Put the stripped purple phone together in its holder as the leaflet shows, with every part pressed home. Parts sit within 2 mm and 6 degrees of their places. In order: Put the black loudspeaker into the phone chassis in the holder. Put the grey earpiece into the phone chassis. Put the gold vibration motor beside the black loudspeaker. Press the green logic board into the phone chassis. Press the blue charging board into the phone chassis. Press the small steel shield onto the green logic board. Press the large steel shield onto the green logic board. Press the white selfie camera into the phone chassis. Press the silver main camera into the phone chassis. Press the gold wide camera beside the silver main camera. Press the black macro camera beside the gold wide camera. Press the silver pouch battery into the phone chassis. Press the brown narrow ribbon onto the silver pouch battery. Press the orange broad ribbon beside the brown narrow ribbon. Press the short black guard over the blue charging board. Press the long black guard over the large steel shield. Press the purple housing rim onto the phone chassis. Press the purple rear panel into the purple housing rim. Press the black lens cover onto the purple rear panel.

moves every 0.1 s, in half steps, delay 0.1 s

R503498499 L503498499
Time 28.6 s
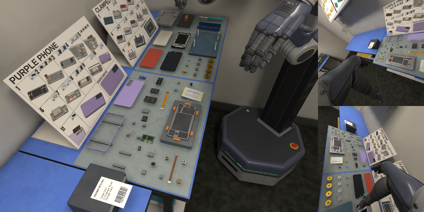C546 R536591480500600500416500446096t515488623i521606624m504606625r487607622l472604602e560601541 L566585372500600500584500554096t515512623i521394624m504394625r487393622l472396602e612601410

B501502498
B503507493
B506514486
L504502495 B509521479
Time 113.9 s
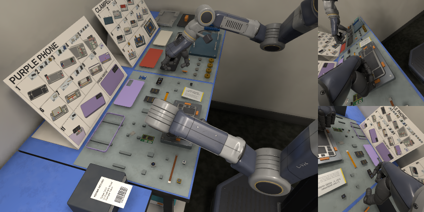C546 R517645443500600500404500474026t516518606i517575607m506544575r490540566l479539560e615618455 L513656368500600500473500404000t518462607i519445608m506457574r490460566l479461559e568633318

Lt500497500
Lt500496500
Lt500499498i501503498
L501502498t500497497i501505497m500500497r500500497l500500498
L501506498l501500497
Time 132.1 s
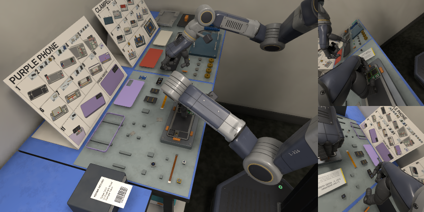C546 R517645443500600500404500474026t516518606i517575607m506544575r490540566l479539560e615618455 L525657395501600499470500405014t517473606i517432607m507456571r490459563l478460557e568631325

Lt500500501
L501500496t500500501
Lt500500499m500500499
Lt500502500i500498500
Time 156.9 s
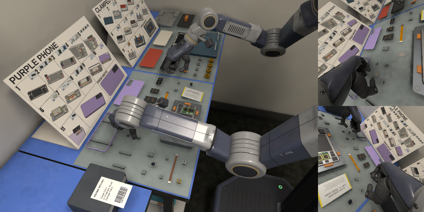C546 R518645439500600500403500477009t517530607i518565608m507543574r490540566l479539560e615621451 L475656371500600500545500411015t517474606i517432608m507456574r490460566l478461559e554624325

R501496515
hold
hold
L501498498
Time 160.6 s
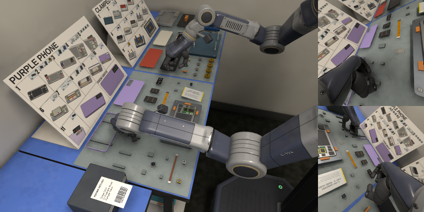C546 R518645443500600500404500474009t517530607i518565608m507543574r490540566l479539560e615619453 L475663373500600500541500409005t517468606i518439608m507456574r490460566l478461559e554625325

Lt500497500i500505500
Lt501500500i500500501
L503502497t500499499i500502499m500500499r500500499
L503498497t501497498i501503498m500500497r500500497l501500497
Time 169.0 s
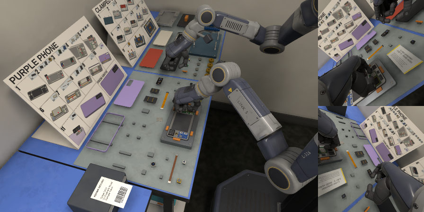C546 R518645443500600500404500474009t517530607i518565608m507543574r490540566l479539560e615619453 L524656394501600500592499461001t517465607i518442608m506457574r490460566l479461559e583635320

L503498499t500498500i501505500
Lt500497500i500504500
Lt500497500i500503500
Lt500496500
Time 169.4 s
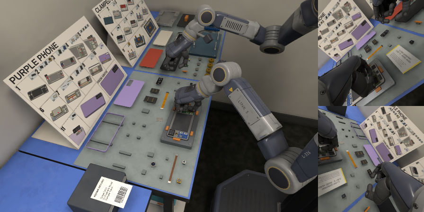C546 R518645443500600500404500474009t517530607i518565608m507543574r490540566l479539560e615619453 L525656394501600500592499461000t517463607i519447608m506457574r490460566l479461560e583635320

L501502498t500496500
L501506498t500500499i500502499
L501510498t501497498i501504498m500500498r500500498l500500499
L501510498t501496497i501505497m500500497r500500497l501500497
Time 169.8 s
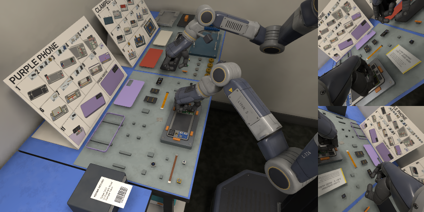C546 R518645443500600500404500474009t517530607i518565608m507543574r490540566l479539560e615619453 L525656394501600500592499461000t517460607i519448609m506457574r490460566l479461560e583635320

L503512497500498500500m500500497
L503512497m500500497r500500497
Lm500500497r500500497l500500498
L503512497m500500497l500500498
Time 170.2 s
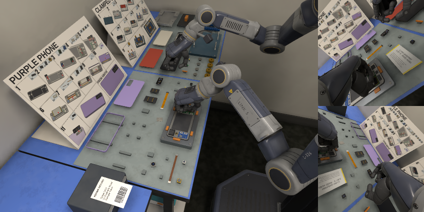C546 R518645443500600500404500474009t517530607i518565608m507543574r490540566l479539560e615619453 L524657395500600501592500462000t517460606i519450607m506457570r490460563l479461557e583635320

Lm500500497r500500497l500500498
L504514495m500500497l500499498
Lm500500497r500499498
Lm500499498l500499498
Lr500499499
Lm500499499r500499499l500499499
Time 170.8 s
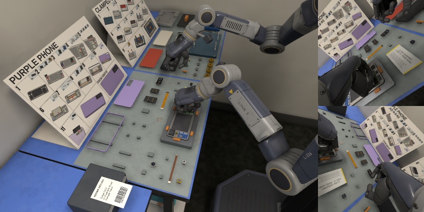C546 R518645443500600500404500474009t517530607i518565608m507543574r490540566l479539560e614619453 L524657395500600501592501462000t517460605i519450607m506456565r490459559l479460553e583635319

hold
L503504497498502499500r499499499
L501490496498504499500
L498478495498506499500
L494474493500508500500
L494478493500510500500
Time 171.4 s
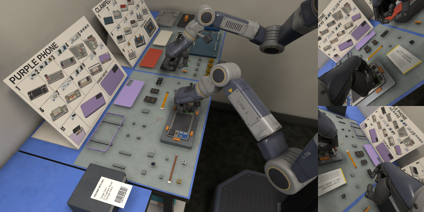C546 R517645443500600500404500474009t517530607i518565608m507543574r490540566l479539560e614619453 L524655394500600500591500459000t518460606i519450607m506455564r490458558l478459552e583635320

L491486495500514500500
L487492495500520500500t501497498i501503498m500500501
L484494496500524500500t500499499i500499499m500502503r500500502l500500502
L482492496502528501500t500503500i499494500m500501504r500501507l501502506
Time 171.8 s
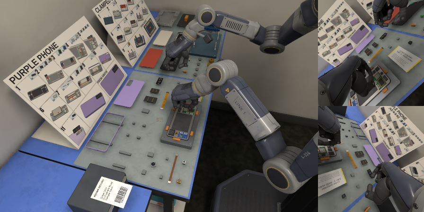C546 R518645443500600500404500474009t517530607i518565608m507543574r490540566l479539560e615619453 L522652394500600500586500449000t518460606i519450607m506455564r490458558l478459552e582635321

L481494493502532501500t500504501i499493501m500501508r500501505l500501504
L480496490500534500500t500505501i499493501m500500506
L477496492500536500500m500500505r500500502l500500502
L477496494502536501500t500504500i499496500r500501503
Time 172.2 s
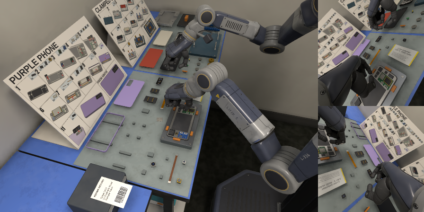C546 R518645443500600500404500474009t517530607i518565608m507543574r490540566l479539560e615619453 L517651393500600500572500430000t518464606i519442608m506457572r490459563l478460557e579635321

L477498494502534501500r500500502
L476498491500532500500t500504501i499496500r500500501
L476500491500532500500t500503500r500500501l500501501
L479502492500534500500t500504500i500496500
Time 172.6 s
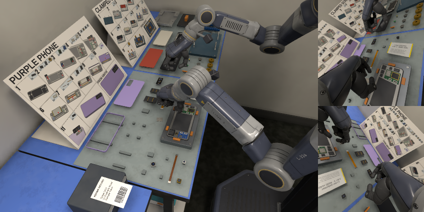C546 R518645443500600500404500474009t517530607i518565608m507543574r490540566l479539560e615619453 L512650391500600500551500414005t517468607i518438608m506457574r490460565l478460559e575633322

L479502492500534500500
L477504492500530500500t500504500i500496500l501500500
L479506492502528501500
L481506493502528501500t499503500
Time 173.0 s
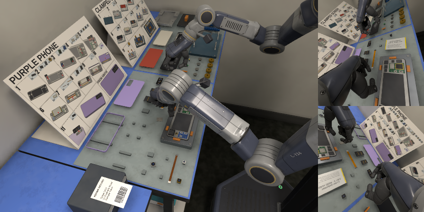C546 R518645443500600500404500474009t517530607i518565608m507543574r490540566l479539560e615619453 L507651390500600500528500404011t517472607i518434608m506457574r490460566l478461560e568631324

L481506493500524500500
L483512494500520500500t500501500
L485516494500518500500
L486522497500514500500
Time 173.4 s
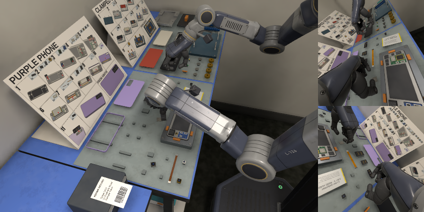C546 R518645443500600500404500474009t517530607i518565608m507543574r490540566l479539560e615619453 L502653389500600500509500400015t517475607i518432608m506457574r490460566l479461560e563629325

L489530496500512500500
L492526497
L497512497502504501500
hold
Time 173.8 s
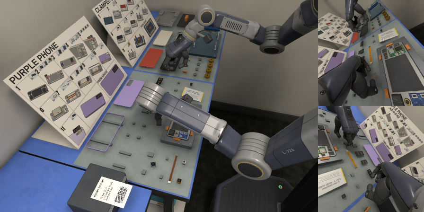C546 R517645443500600500404500474009t517530607i518565608m507543574r490540566l479539560e615619453 L499659389501600500500500400015t517475607i518432608m506457574r490460566l479461560e560627326

hold
hold
L503500499
L502504501
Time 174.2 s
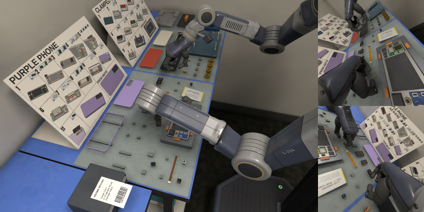C546 R518645443500600500404500474009t517530607i518565608m507543574r490540566l479539560e615619453 L499660389500600501499501400015t517475607i518432608m506457574r490460566l479461560e560627326

L502506501497498501500
L500508500
L503508499
L503508499
